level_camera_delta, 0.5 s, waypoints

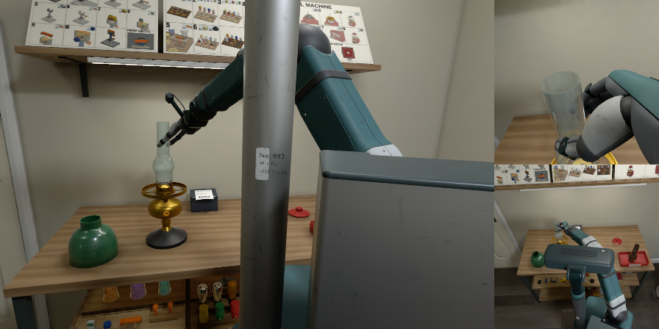R -271 151 923, -76 65 9, 12 0 99, 37, tips 15 21 124, 21 73 125, 4 73 125. Camera 504, 1 23 97, 100 -2 0

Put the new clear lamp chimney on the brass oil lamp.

R500508500500500500485t501513498i500492498m500495499
